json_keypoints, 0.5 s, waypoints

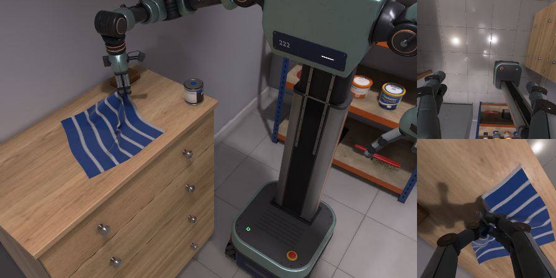R 424 -486 128, -1 1 -100, 62 78 0, 0, tips 0 -7 145, 12 4 147, -12 4 147. L 411 361 287, 0 0 -100, 0 -100 0, 126, tips 0 75 145, 12 -74 147, -12 -74 147. Camera 1059 356 854, -58 -45 -68, -60 80 -1
{"right": {"points": [424.8, -486.5, 248.0, 418.0, -493.5, 128.0, 430.4, -477.9, 128.1], "thumb": [0.0, -7.4, 145.2], "index": [11.5, 3.8, 146.6], "middle": [-11.5, 3.9, 147.0]}, "left": {"points": [410.9, 360.8, 407.0, 410.6, 287.9, 286.9, 410.6, 434.0, 287.1], "thumb": [0.0, 75.2, 145.4], "index": [11.5, -74.1, 146.5], "middle": [-11.5, -74.1, 146.5]}}

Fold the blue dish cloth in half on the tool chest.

{"right": {"points": [425.3, -482.1, 247.9, 419.5, -488.9, 127.8, 432.2, -473.4, 128.0], "thumb": [0.0, 12.0, 135.0], "index": [11.5, -11.0, 139.2], "middle": [-11.5, -12.6, 138.4]}, "left": {"points": [411.1, 360.9, 406.8, 411.0, 287.8, 286.8, 411.0, 433.9, 286.8]}}
